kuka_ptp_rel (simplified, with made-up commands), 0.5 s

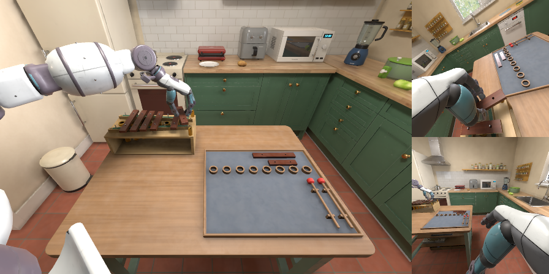R joints 14 58 64 111 117 -102 3, 401 -551 1152, -7 55 -83, 92 35 15, 119, tips 21 -13 152, 30 130 154, 6 130 155. L joints 131 91 -98 103 105 -58 -24, 632 552 1010, 1 0 -100, -84 54 -1, 24, tips 21 -36 153, 33 -80 155, 9 -80 155. Torso joints 406. Base. Head 40 38. Camera 212 56 1370, 60 51 -61, 65 -76 0

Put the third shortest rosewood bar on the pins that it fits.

L: PTP_REL {A1 -3.13, A2 -0.05, A3 1.00, A4 -12.16, A5 13.23, A6 -8.73, A7 -28.82}
L: GRIP(8.4)
